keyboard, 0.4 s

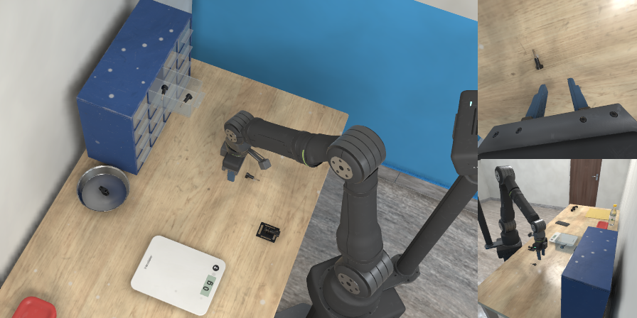R 126 1703 995, 0 100 0, -37 0 -93, 42. Camera 1772, 7 85 52, 100 -8 0

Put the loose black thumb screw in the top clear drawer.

> d36 f3 w19 q1
